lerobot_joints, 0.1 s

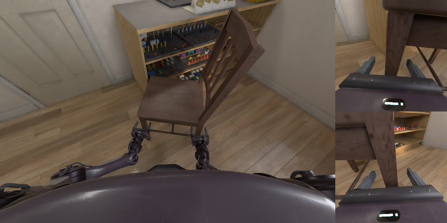R joints -2 28 -58 69 57 -5 -136, 472 -252 326, 95 -16 -26, -15 -99 5, 90. L joints 17 26 -79 59 49 -5 -123, 542 160 323, 95 -14 -27, -15 -99 0, 90. Torso joints 385. Base. Head -3 56. Camera 124 -4 1084, 56 -3 -83, -5 -100 0
{"right_j1.pos": -1.9, "right_j2.pos": 27.5, "right_j3.pos": -58.3, "right_j4.pos": 68.5, "right_j5.pos": 57.1, "right_j6.pos": -4.8, "right_j7.pos": -135.7, "right_grip.pos": 82, "left_j1.pos": 17.3, "left_j2.pos": 26.1, "left_j3.pos": -79.2, "left_j4.pos": 58.8, "left_j5.pos": 48.8, "left_j6.pos": -5.1, "left_j7.pos": -123.4, "left_grip.pos": 82, "t1.pos": 384.9, "forward.pos": 0.0, "left.pos": 0.0, "turn_left.pos": 0.0, "pan.pos": -2.9, "tilt.pos": 55.5}

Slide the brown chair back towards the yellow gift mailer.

{"right_j1.pos": 1.6, "right_j2.pos": 24.9, "right_j3.pos": -57.6, "right_j4.pos": 62.7, "right_j5.pos": 55.4, "right_j6.pos": -3.4, "right_j7.pos": -134.9, "right_grip.pos": 82, "left_j1.pos": 19.7, "left_j2.pos": 21.5, "left_j3.pos": -78.1, "left_j4.pos": 50.7, "left_j5.pos": 46.7, "left_j6.pos": -1.9, "left_j7.pos": -120.9, "left_grip.pos": 82, "t1.pos": 385.0, "forward.pos": 0.1, "left.pos": -0.2, "turn_left.pos": 0.0, "pan.pos": -2.8, "tilt.pos": 55.5}
